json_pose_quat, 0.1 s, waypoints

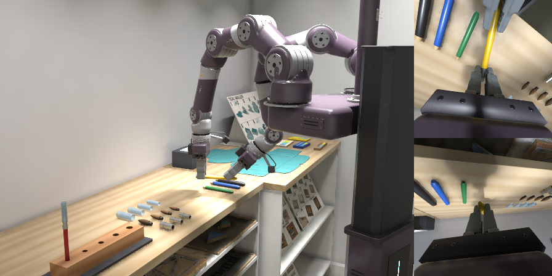R 395 96 940, 54 45 -71, -65 76 0, 10. L 470 159 937, -1 -1 -100, -64 77 0, 14. Base. Camera -739 1174 1396, 74 -64 -20, -65 -76 0
{"right": {"position": [0.395, 0.096, 0.940], "rotation": [0.357, -0.318, 0.869, 0.130], "gripper": 0.010}, "left": {"position": [0.470, 0.159, 0.937], "rotation": [0.004, 0.342, -0.940, 0.003], "gripper": 0.014}, "base": [0.000, 0.000, 0.000]}

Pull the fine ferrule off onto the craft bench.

{"right": {"position": [0.392, 0.093, 0.940], "rotation": [0.358, -0.315, 0.870, 0.129], "gripper": 0.000}, "left": {"position": [0.484, 0.168, 0.937], "rotation": [-0.002, 0.341, -0.940, 0.002], "gripper": 0.010}, "base": [0.001, 0.000, -0.001]}
